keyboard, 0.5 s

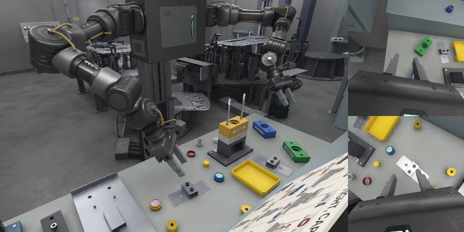R 16 435 517, 53 85 -7, -14 0 -99, 52. L 504 372 857, 32 71 -63, -89 0 -46, 37. Base. Camera 528, -1 45 89, 100 2 0

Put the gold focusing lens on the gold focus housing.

R> a67 f33 s60 i1 e18 j2
